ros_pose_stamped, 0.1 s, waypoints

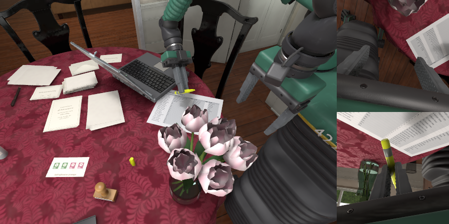R 333 -403 115, 12 77 -62, -95 -10 -30, 11. L 293 -120 257, 1 -15 -99, 7 -99 15, 87. Camera 590 65 590, -25 -61 -75, -92 40 -2
right_pose: {position: {x: 0.3333, y: -0.4035, z: 0.1152}, orientation: {x: -0.711, y: 0.554, z: 0.213, w: 0.378}}
right_gripper: {position: 0.0111}
left_pose: {position: {x: 0.2934, y: -0.1200, z: 0.2566}, orientation: {x: 0.997, y: 0.035, z: 0.001, w: 0.073}}
left_gripper: {position: 0.0870}

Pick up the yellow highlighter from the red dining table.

right_pose: {position: {x: 0.3312, y: -0.3998, z: 0.1156}, orientation: {x: -0.764, y: 0.475, z: 0.179, w: 0.399}}
right_gripper: {position: 0.0057}
left_pose: {position: {x: 0.2889, y: -0.1478, z: 0.2484}, orientation: {x: 0.992, y: 0.049, z: 0.003, w: 0.116}}
left_gripper: {position: 0.0830}
